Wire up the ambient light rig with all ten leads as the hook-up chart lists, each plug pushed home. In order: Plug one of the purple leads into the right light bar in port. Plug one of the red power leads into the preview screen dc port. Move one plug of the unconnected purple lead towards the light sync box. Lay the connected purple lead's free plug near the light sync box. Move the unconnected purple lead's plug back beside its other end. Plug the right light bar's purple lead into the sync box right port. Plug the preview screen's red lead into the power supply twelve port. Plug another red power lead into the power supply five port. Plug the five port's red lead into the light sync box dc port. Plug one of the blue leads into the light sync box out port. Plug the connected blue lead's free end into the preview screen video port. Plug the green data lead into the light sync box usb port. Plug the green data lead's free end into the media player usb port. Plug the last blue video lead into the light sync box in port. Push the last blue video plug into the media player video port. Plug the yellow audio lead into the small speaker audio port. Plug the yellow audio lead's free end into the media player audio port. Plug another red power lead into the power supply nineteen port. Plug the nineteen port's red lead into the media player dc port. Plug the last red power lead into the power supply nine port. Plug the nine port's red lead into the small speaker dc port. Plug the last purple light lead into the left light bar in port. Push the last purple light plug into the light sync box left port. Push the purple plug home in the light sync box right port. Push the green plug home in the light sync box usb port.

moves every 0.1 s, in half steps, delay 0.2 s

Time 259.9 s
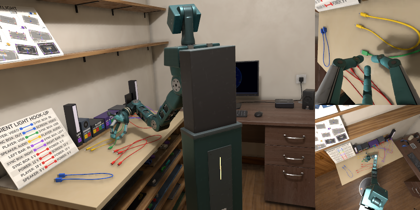C514 R425634623461580455553560560023t500480653i517510653m483510652e495612607

R494528492
R499514499
R500506500
hold
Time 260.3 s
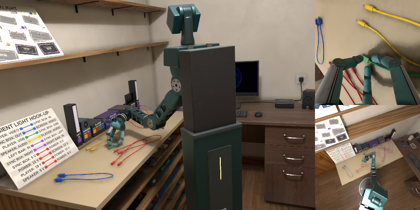C514 R421642618466580451546560566025t500479653i518510653m482510652e490609607

hold
Ri488493496m512493496
Ri487492495m513492495
hold
hold
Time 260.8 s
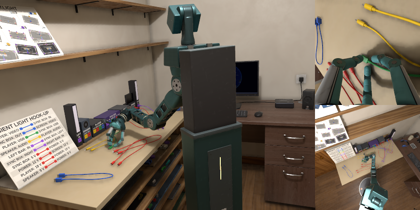C514 R421643618466580451546560566022t500479653i516509652m484509652e491609607

hold
hold
hold
hold
hold
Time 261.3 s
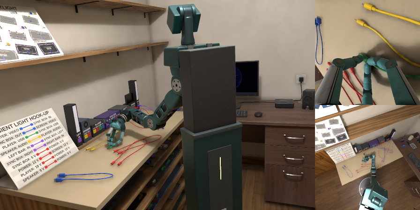C514 R421643618466580451546560566009t500479653i508504649m492504649e491609607

R500492500
R500478500
R499456501
R497442500
R499458499
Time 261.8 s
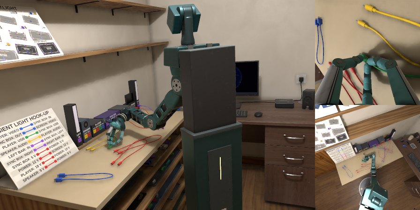C514 R421641618466580451546560566009t500479653i507504649m492504649e491609607

hold
R500498500
hold
Rt500507500i490494495m510494495
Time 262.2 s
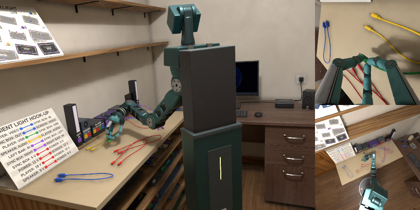C514 R420633618466580452546559566009t500479653i507504649m492504649e490608607

Ri485492489m515492489
hold
hold
hold
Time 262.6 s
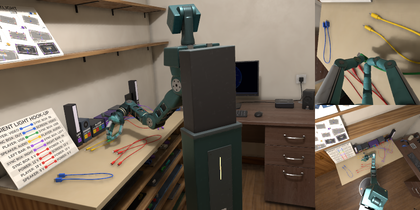C514 R420633618466580451546560566004t500484653i507504649m493504649e490608607

hold
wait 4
R506494514516514506500
R514486529530528512500
R518480536533538511500
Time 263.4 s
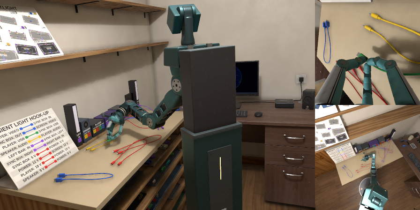C514 R420633618466580451546560566003t500486653i507504649m493504649e490608607

R517480538527544509500
R514484538520546508500
R510484539516548506500
R505486542510552507500
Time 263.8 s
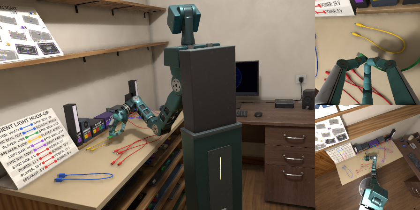C514 R423629626450585481559549564003t500486653i507504649m493504649e498618601

R500488544507552507500
R496490545506552508500
R492492547505552510500
R488496549503552511500
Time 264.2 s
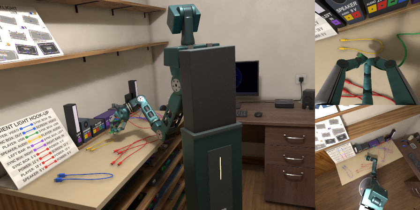C514 R424626636445583508577548542003t500486653i507504649m493504649e503623595

R482498552502552513500
R475502556503550514500
R466504561505550515500
R452514564508546512500
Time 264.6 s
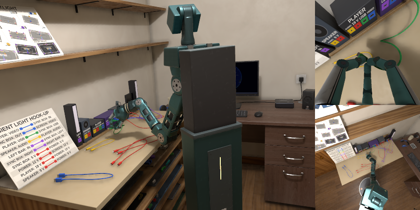C514 R422625648446578531584554511003t500486653i506504649m493504649e503626590

R438524565509540508500
R433532552503526500500
R438534535498512493500
R462522517
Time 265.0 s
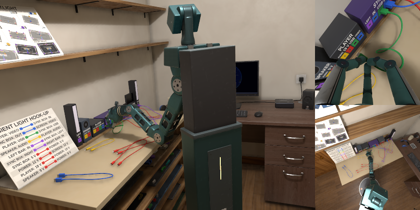C514 R412627662454572552578561486003t500486653i506504649m493504649e497624589

R487510505
R500502500
hold
hold
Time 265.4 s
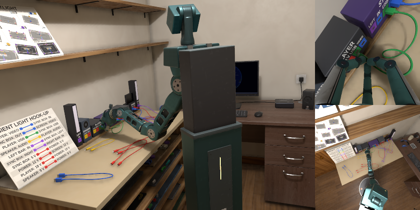C514 R404632667459574554579558481003t500486653i506504649m493504649e490619592

hold
hold
R500500503497498497500
R500498506496498496500
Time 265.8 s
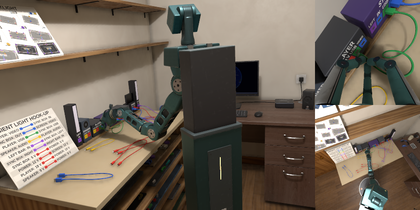C514 R404632667459574554579558481003t500486653i506504649m493504649e490619592

R502498507494498495500
R500502506494498495500
R495500506
R490498505
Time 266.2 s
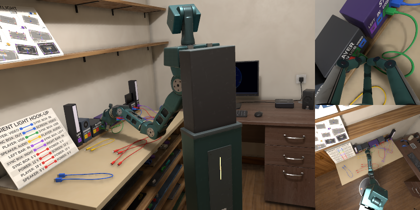C514 R404632668460576551581556480003t500486653i506504649m493504649e489617594

R489500503
R489500503
R489500503
R487500505
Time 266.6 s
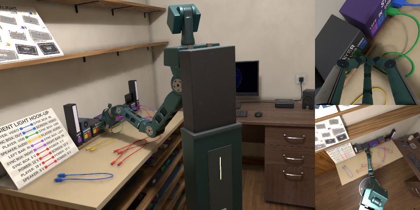C514 R403632669461577550581554480003t500486653i506504649m493504649e488615595

R483500506t500500499
R480500506
R482500505
R485500505
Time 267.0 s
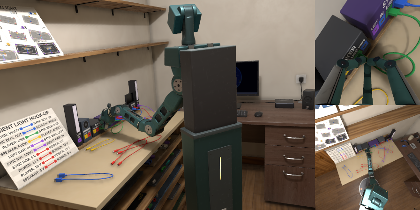C514 R402632670461578550582554480003t500486652i507504648m493504648e486614596

R485498505t500500501
R483498506
R482498508
R482500508
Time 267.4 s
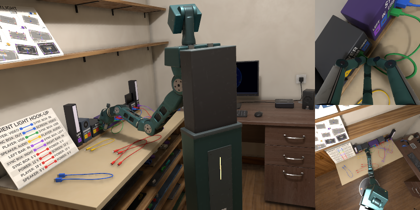C514 R400632670461578549582554479003t500486652i507504648m493504648e485613596

R496504502500500500500
R496502502501500501500t500501500
hold
hold
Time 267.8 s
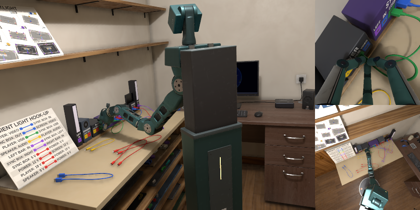C514 R400632670461578549582554479004t500486653i507504648m493504648e485613597

Rt500501499
hold
R494500503t500494500i512507505m490506505
Rt500489500i517510506m484509506
Rt500490500i520511506m482511506
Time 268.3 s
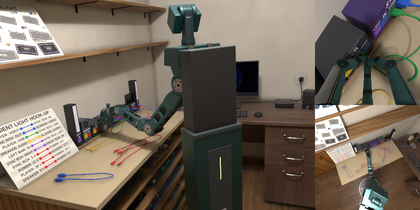C514 R400632670461578550582554480004t500486652i507504648m492504648e485613596

Rt500496500i509505502m488507503
Ri501500499m498501499
Ri497498499m503498499
R503494497
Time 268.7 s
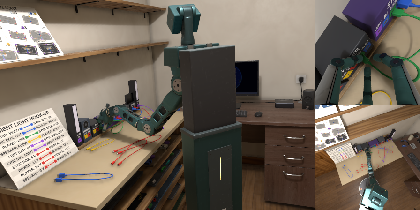C514 R399632670461577550582554480034t500477652i523513654m477513654e485613596

R508484491
R512476470502496504500
R514470426502490515500
R512474386502486521500
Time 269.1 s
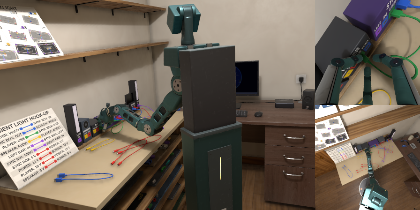C514 R400630669461577550582554480031t500477652i521512653m479512653e486614596

R503482367499482518500
R493492363498478514500
R486498362493476510500
R484500361493476507500
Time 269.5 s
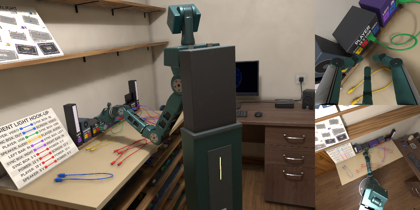C514 R402625648447571546576564488030t500477652i520512653m480512653e494624584

R484500361492474506500
R484502361490472505500
R486504365490472502500
R486508365490472499500
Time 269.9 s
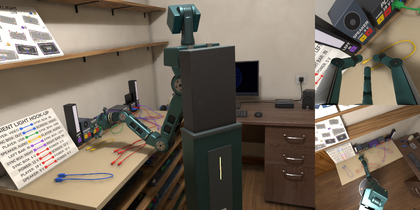C514 R399624617435569533573569499030t500477652i520512653m480512653e500630573

R483508365490472499500
R479508366489470498500
R476508367488470495500
R475508371490470493500
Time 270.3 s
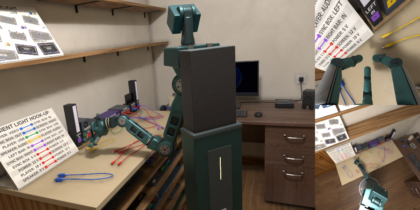C514 R395626587430570514572569509030t500477652i520512653m480512653e503631566

R474510372490472491500
R472516379490474488500
R473528388489476485500
R479530413492482485500
